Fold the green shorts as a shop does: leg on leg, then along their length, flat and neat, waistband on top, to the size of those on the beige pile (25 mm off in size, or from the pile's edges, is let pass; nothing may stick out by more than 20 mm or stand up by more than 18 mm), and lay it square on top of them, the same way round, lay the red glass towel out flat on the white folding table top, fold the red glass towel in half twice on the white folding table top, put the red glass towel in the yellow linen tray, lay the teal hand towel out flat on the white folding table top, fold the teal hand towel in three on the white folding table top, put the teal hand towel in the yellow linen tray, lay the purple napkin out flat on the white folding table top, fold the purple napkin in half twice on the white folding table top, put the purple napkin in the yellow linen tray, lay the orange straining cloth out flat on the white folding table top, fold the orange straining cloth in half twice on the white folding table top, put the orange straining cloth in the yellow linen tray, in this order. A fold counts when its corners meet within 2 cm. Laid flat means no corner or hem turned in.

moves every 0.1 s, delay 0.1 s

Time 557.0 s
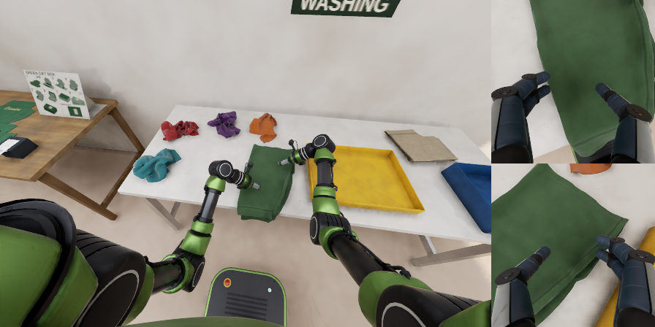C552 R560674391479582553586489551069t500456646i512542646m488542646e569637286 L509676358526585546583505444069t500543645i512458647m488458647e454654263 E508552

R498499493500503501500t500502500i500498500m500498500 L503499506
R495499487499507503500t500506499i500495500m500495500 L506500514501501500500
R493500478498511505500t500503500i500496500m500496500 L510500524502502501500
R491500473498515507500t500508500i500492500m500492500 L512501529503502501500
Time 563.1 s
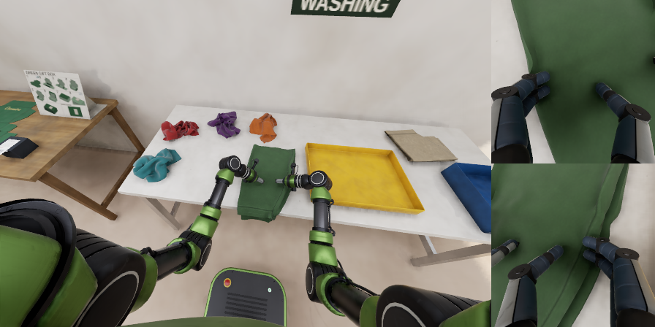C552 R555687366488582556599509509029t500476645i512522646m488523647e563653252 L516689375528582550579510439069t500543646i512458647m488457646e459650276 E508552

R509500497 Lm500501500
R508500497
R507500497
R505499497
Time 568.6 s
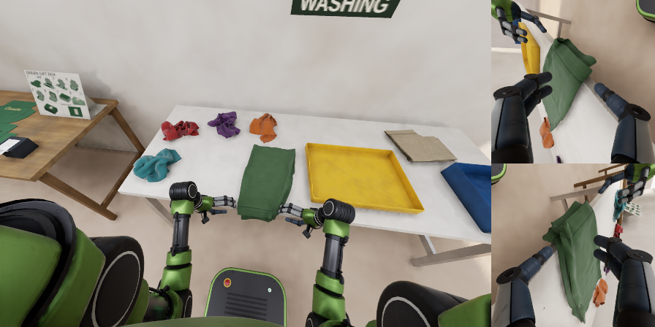C552 R547679316424555534451417525062t500460645i512539646m488539646e555655222 L484680325582556509445583492063t500541645i512461647m488461647e450655238 E508552

R498533500 L502533499
R498530500 L502531500501502501500
R499519500 L502520500
hold
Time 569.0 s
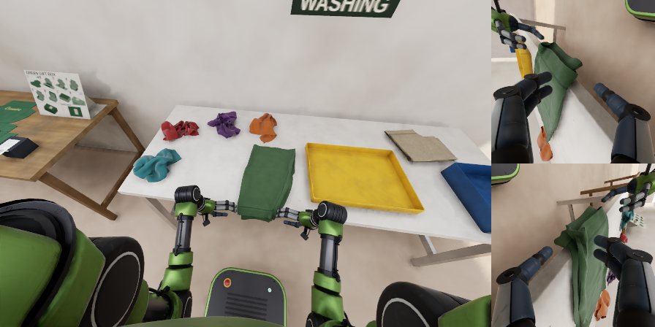C552 R546690316423557529447418520062t500460645i512539646m488539646e556655221 L484690325582557505443582497063t500541645i512461647m488461647e450655237 E508552

R500502500 L500502499500500500500
R500500499500500500500 L500500499
hold
R500500499t500497500i500504500m500503500
R501503500501501502500t500493500i500507500m500507500 L503501501
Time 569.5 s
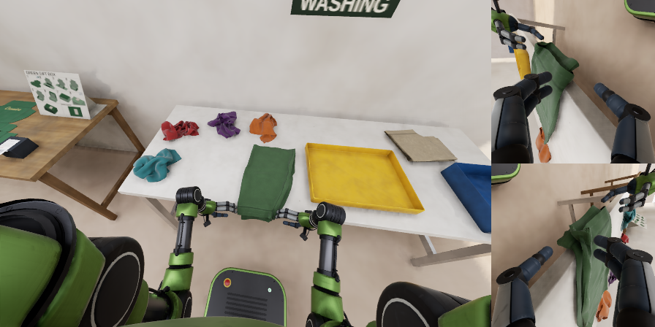C552 R546691316423557529447418520062t500460645i512539646m488539646e556655221 L484692325582557505443582497063t500541645i512461647m488461647e449655237 E508552

R503507501502503504500t500497500i500503500m500503500 L508503503t500501500i500498500m500499500
R505511502503505507500t500491500i500509500m500510500 L515506506
R505514503504506509500t500484500i500516500m500516500 L520506507
R503515504503505508500t500484500i500516500m500516500 L524504505m500499500
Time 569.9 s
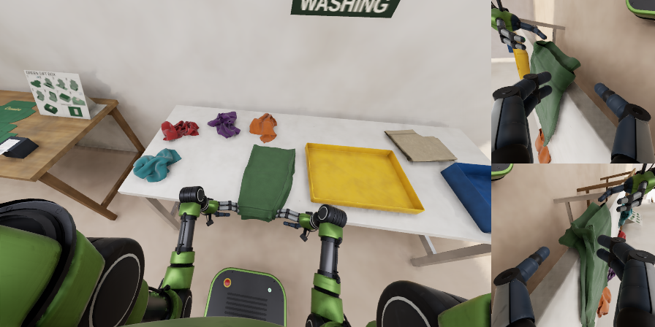C552 R547694317421552533452415520076t500453646i512546647m488546647e555655221 L488693327582557505443582497065t500542645i512459647m488460647e449655238 E508552

R500513504 L526502503
R496511503 L527501500
R494509502 L527500499
R493506501 L523500498
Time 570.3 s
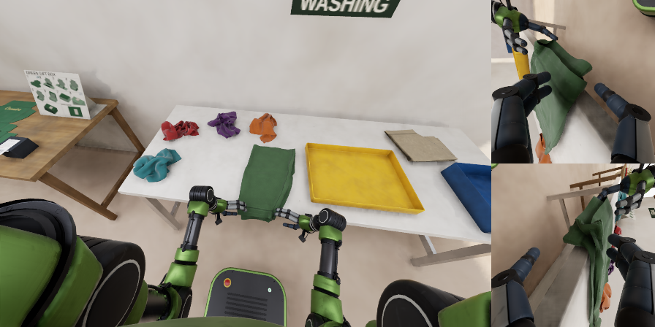C552 R547699319420547537458412520103t500439646i512559647m488559647e554655221 L497694328582558505442582497065t500542645i512459647m488460647e448655240 E508552

R493503500 L518499498
R495501500 L511499498
hold
hold
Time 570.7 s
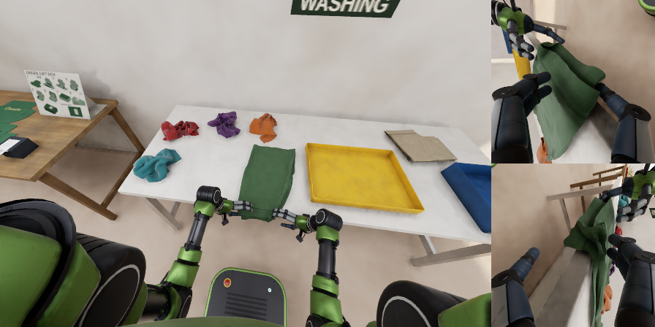C552 R545700319420547537457412520103t500439646i512559647m488559647e555655220 L503694327582558505442582497065t500542645i512459647m488460647e448655241 E508552

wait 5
R501500499
hold
hold
hold
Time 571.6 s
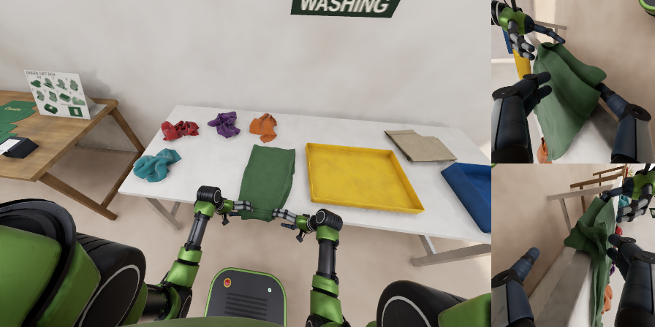C552 R545700319420547537457412520103t500439646i512559647m488559647e555655220 L503694327582557505443582497065t500542645i512459647m488460647e448655241 E508552

Lt500497500i500503500m500503500
L501499499t500495500
L502497499t500485498i500512499m500512499
L502496499t500494500i500506500m500506500
L502496499t500489500i500512500m500512500
L502497499t500489501i500511500m500511500
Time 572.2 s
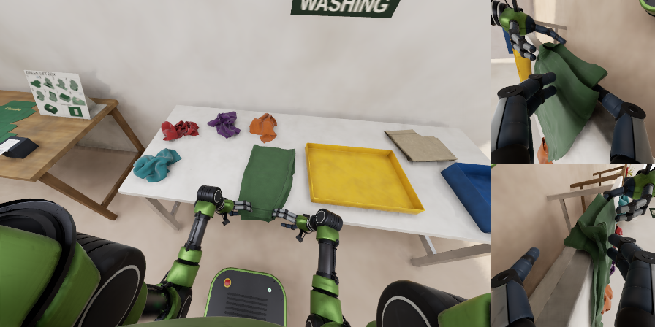C552 R545700319420547537457412520103t500439646i512559647m488559647e555655220 L504694327582558505443582497047t500532645i512467646m488468646e448655241 E508552

L501497499i500512500m500512500
L501497499t500488500i500512500m500512500
Lt500490500i500512500m500512500
L500498499t500495500i500505500m500505500
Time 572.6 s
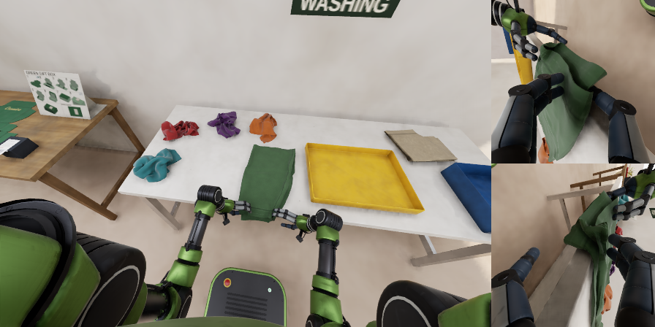C552 R545700319420547537457412520103t500439646i512559647m488559647e555655220 L504693327582558505443582497022t500520646i512480647m488481647e448655241 E508552

Lt500495500i500505500m500505500
Lt500495500i500505500m500506500
L500499499
Lt500494500i500505500m500506500
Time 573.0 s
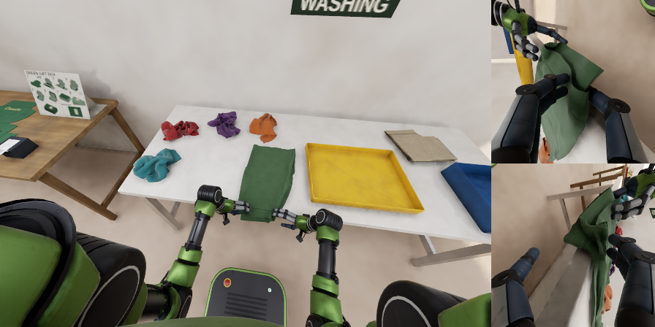C552 R545700319420547537457412520103t500439646i512559647m488559647e555655220 L504693327582557505443582497010t500514646i512487647m488486647e448655241 E508552

L500499499t500494500i500505500m500507499
L500499499t500493499i500506500m500508499
Lt500492499i500506500m500504499
Lt500497498i500507499
Li500509498
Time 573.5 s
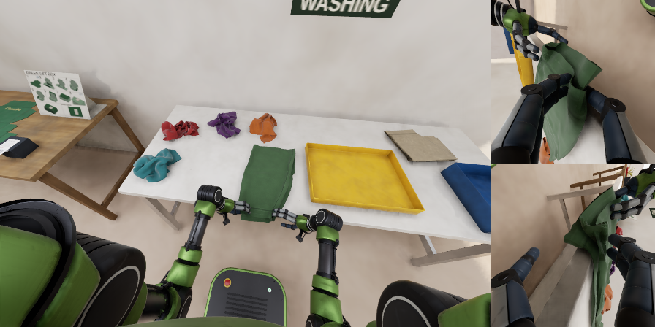C552 R545700319420547537457412520103t500439646i512559647m488559647e555655220 L504692327582557505443582497005t500511647i512490648m488487649e448655242 E508552

Lt500494498i500508498m500506498
Lt500481492i500513494m500515494
Lt500470483i500521488m500524488
Lt500464476i500527483m500530484
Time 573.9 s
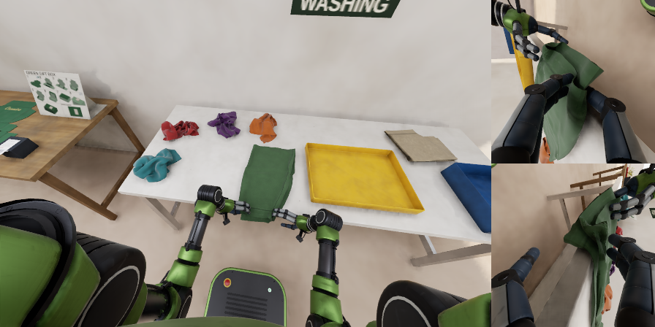C552 R545700319420547537458412520103t500439646i512559647m488559647e555655220 L504692327582557505443582497003t500511647i512493648m488488648e448655242 E508552

Lt500465477i500527484
Lt500467478m500528485
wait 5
R496499500
R493499501
R488499502
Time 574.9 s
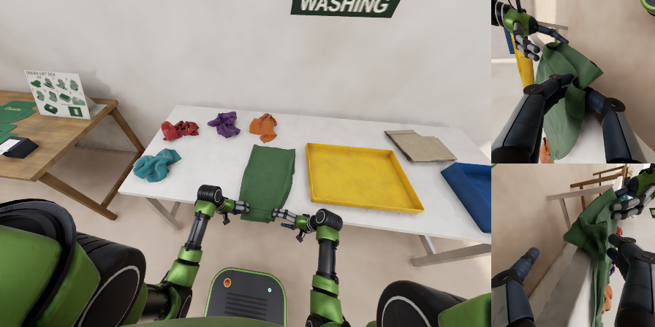C552 R545700319420547537458412520103t500439646i512559647m488559647e555655220 L504692327582557505443582497001t500509646i512493647m488489647e448655242 E508552

R485499503
R483499503
R482500503
R483500503
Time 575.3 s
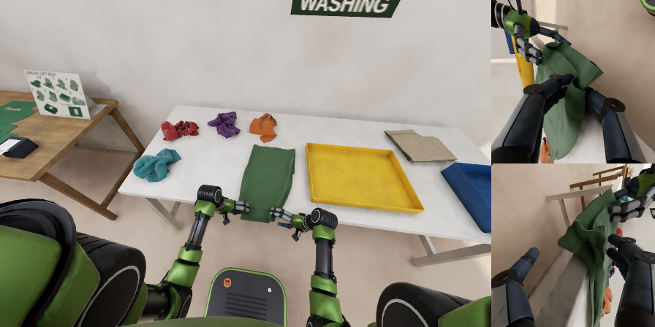C552 R540700320420547537457412520103t500439646i512559647m488559647e555655220 L504692327582557505443582497001t500509646i512493647m488489647e448655242 E508552

R483500503500499500500
R483499503
R482499503
R482499503
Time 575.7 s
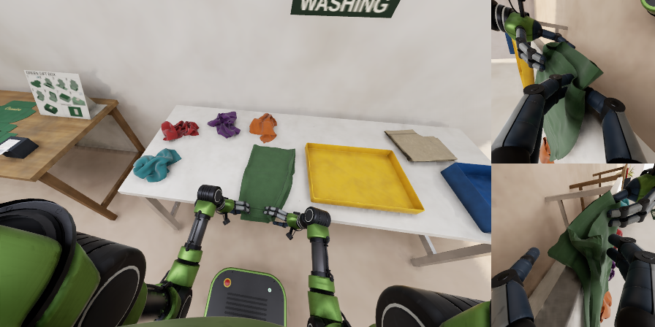C552 R534700322420547536457412520103t500439646i512559647m488559647e556655220 L504692327582557505443582497001t500509646i512493647m488489647e448655242 E508552

R483499503
R483499503
R484499503t500504500i500496500m500496500
R485498503t500508501i500494501m500494501
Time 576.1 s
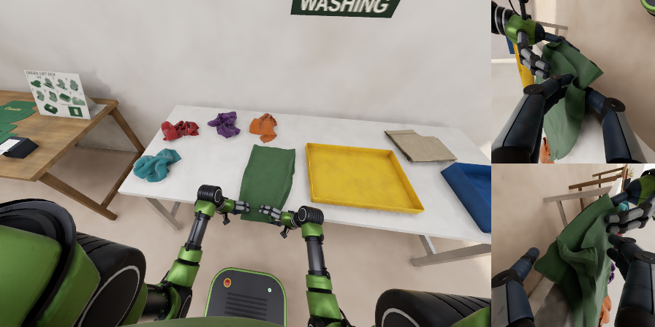C552 R528700323419547536457412520103t500439646i512559647m488559647e557655221 L504692327582557505443582497001t500509646i512493647m488489647e448655242 E508552

R488496502t500503500i500497500m500497500
R492491500t500509500i500491500m500491500
R496487498t500503500i500498500m500498500
R499486497t500515500i500489500m500489500
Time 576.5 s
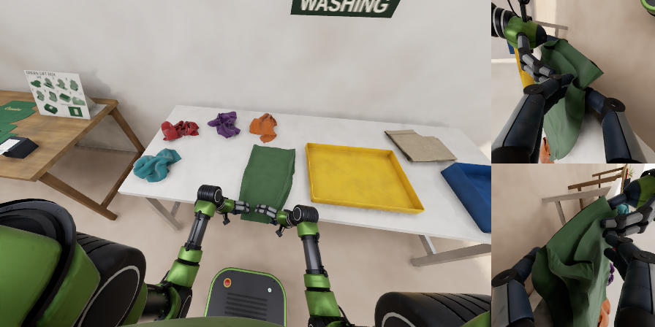C552 R523699324420547536457412520093t500445646i512554647m488554647e558655221 L504692327582557505443582497001t500509646i512493647m488489647e448655242 E508552

R499487497t500504500i500496500m500495500
R500489498t500510500i500489500m500489500
R500491498t500511500i500489500m500489500
R501493498i500489500m500489500
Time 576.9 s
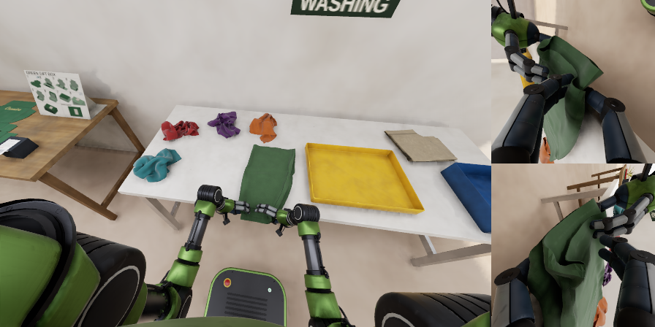C552 R523695324420547536457412519075t500454646i512546647m488546647e558655221 L504692327582557505443582497001t500509646i512493647m488489647e448655242 E508552

R501495498t500512500i500488500m500488500
Rt500512500i500488500m500488500
Rt500513500i500488500m500488500
Rt500514499i500487499m500487499
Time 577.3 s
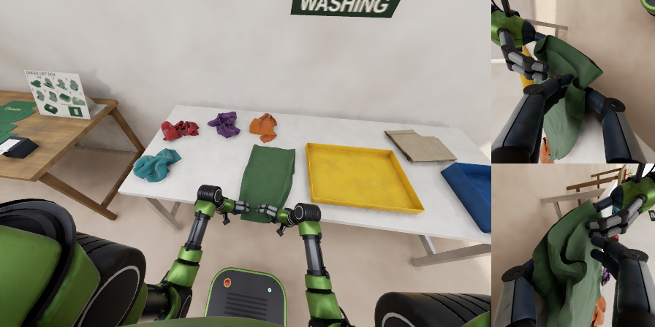C552 R523693323419547536457412519047t500468646i512533647m488532647e558655221 L504692327582557505443582497001t500509646i512493647m488489647e448655242 E508552

Rt500514499i500487499m500487499
R500499499t500507500i500487500m500487500
Rt500505500i500490500m500495500
Rt500504500i500495500m500495500
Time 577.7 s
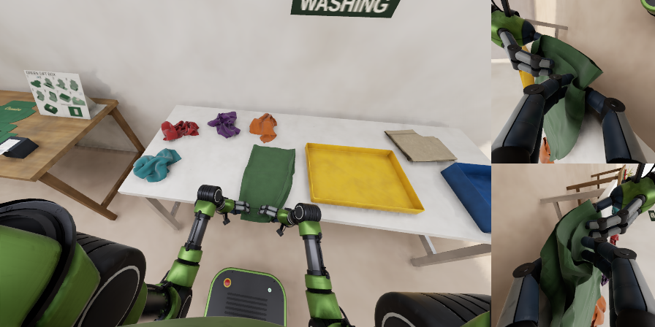C552 R523693323419547536457412519018t500483646i512518646m488518646e558655221 L504692327582557505443582497001t500509646i512493647m488489647e448655242 E508552

Rt500509497i500495498m500494498
Rt500519491i500488494m500485494
Rt500524486i500482491m500480491
Rt500517491i500486494m500486494
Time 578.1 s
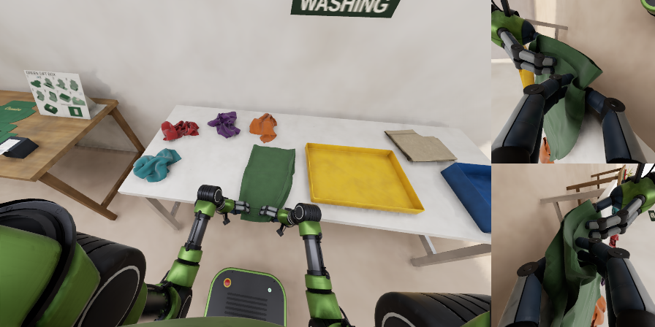C552 R523693323419547536457412519004t500491644i512511645m488512646e558655220 L504692327582557505443582497001t500509646i512493647m488489647e448655242 E508552

Rt500513494i500489496m500488495
Rt500512495m500488496
Ri500490497m500489496
Rt500511495i500491497m500490496
Rt500509496i500492497m500491497
Rt500502499i500497499m500496499
Rt500494501i500503500m500502500
Rt500492502i500505501m500504501
Rt500492502i500506501m500504501
